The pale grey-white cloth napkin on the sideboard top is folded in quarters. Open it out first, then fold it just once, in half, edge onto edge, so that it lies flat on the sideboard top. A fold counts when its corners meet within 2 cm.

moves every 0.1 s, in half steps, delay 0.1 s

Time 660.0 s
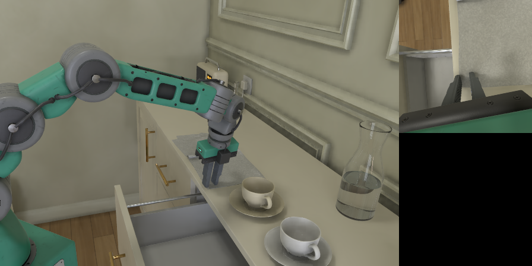C522 R512635481490598519587500549019e447538422

hold
R500506500500500500497
hold
R500506500498500501497
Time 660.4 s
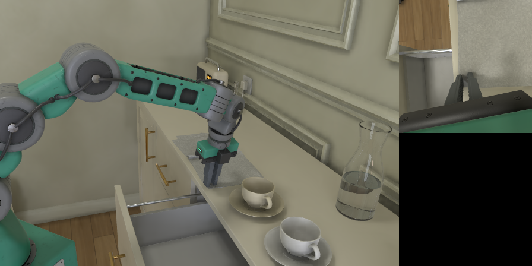C522 R512635482490598519587500549013e447538422

hold
R500506500500500500497
hold
hold
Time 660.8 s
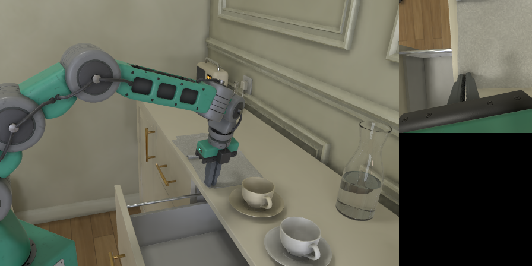C522 R513635482490598518587500549005e447538422

R500504500
R502490504
R505474511500500500497
R512460521
R514460527
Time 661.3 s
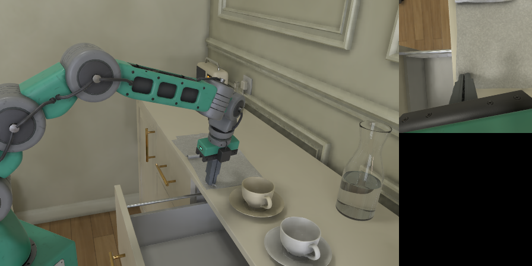C522 R513633482490598518587500549001e447538422

R511474519
hold
R500498500500500500509
R500502500
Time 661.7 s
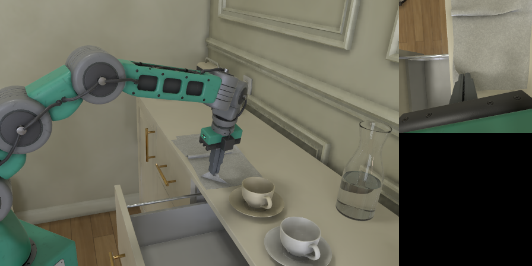C522 R515627486490598518587500549001e449539423

hold
hold
hold
hold
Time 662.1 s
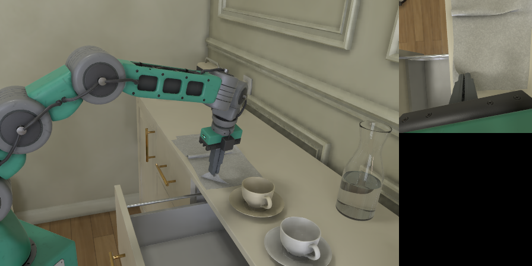C522 R515627486490598518587500549002e449540424

hold
R511480515498502496500
R521462528494502492500
R526454539494500487500
R528456542495500485500
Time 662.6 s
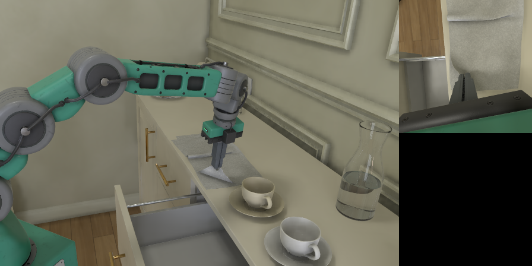C522 R518623490494599516588498548002e449540425

R530456543499502483500
R531460545500502485500
R532464547502502484500
R531466550503502483500
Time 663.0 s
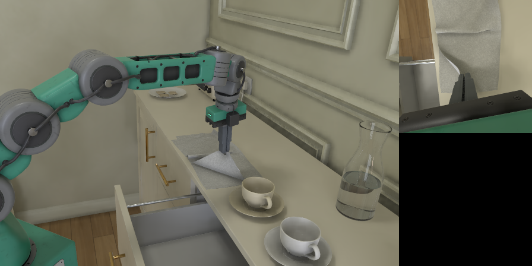C522 R524614499504599515587489548002e449543431

R532466552508504483500
R533468553510508483500
R533470555511512484500
R530470557512512484500
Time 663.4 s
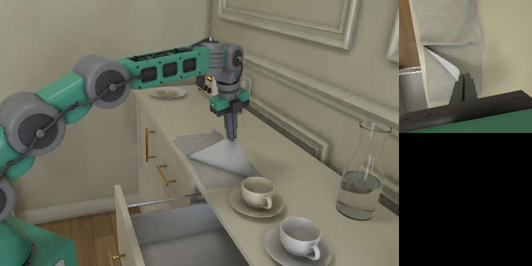C522 R530608509516597519587477543002e449546436

R532474558515514485500
R536478556517516484500
R540486556518518486500
R540492556521518488500
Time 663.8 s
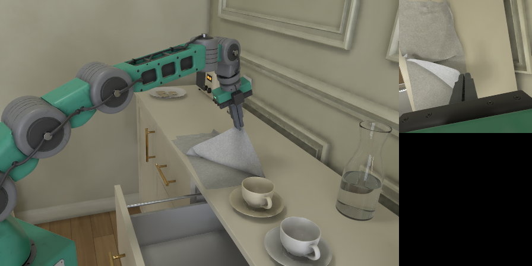C522 R536603519527593525588466533002e449551441

R542498556527518492500
R542500549533518496500
R539504544538518501500
R536508541538516503500
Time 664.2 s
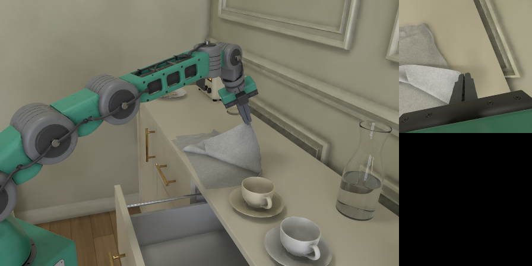C522 R546602531537585539589456511002e452558444

R536508537539516504500
R536510532538516507500
R542512530538518507500
R548514525535522504500
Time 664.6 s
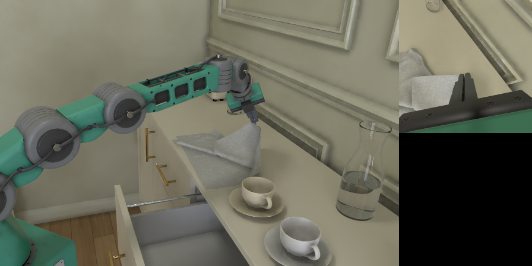C522 R553604538540574555591459489002e456562441

R556518517531526501500
R561522504529528500500
R562524492528526499500
R560524482527524497500
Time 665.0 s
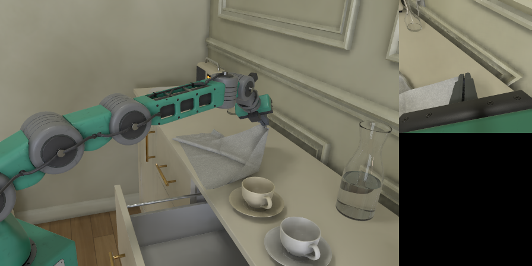C522 R564608541549562561587466465002e459569441

R558524474524524496500e503500488
R553524472521520497500e506504489
R535514480514512498500
hold
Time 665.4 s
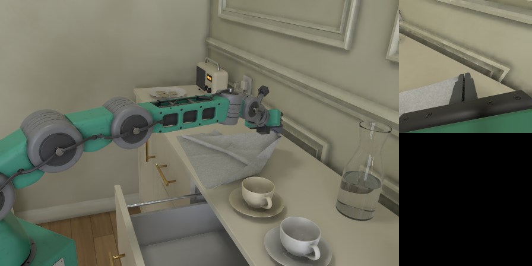C522 R574612536559552562581470449002e460570439

hold
R498498501
hold
hold
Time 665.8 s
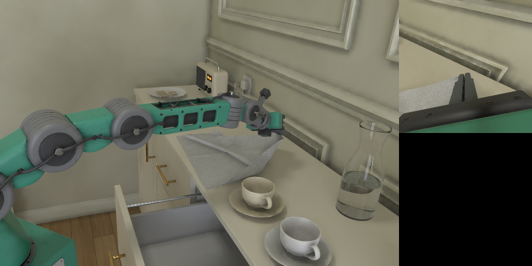C522 R576613535560550563580471447002e460571438

hold
hold
hold
R516506486503508503500
R531512475507514506500
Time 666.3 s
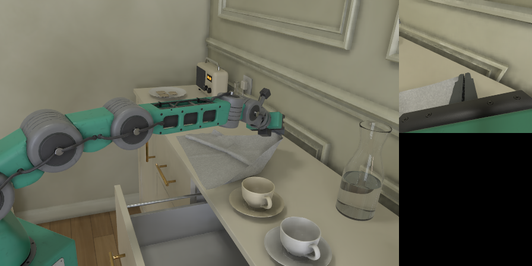C522 R576613535560550563580471447002e460571438

R540518467510518507500
R539518465510518507500
R537516464510520507500
R537516464508520508500
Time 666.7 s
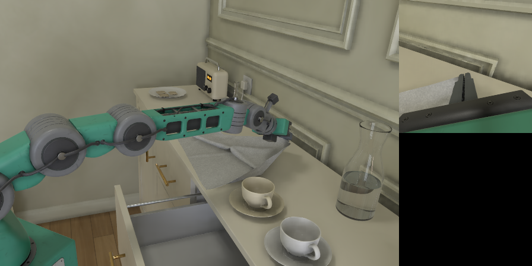C522 R583616530564549559574478437002e462574437

R532520464508520508500
R530518460508520508500
R525520458508520508500
R524522454507520510500
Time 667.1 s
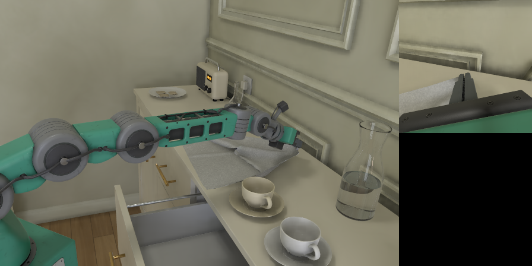C522 R589620522569549552566486426002e464578436

R522524455507520510500
R522522455504520509500
R520522456504520509500
R519522454504522509500
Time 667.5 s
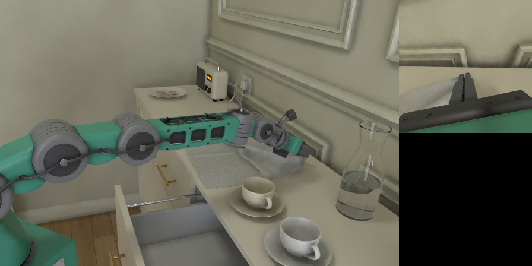C522 R594624513573552545555494417002e464579435

R519524454504522509500
R516522458503520507500
R510514474502514504500
R504504489
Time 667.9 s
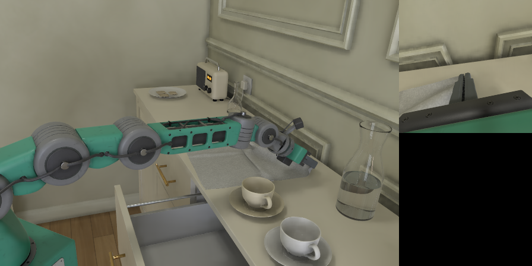C522 R598629504575555536543500410002e465581435

hold
hold
hold
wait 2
R505502491
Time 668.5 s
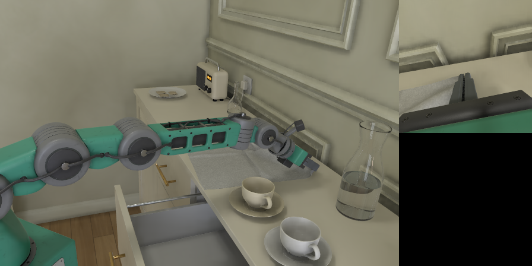C522 R598629502576556534541500409002e465581435

R510504483
R513504479501502502500
R513504479
R513502479500502500500
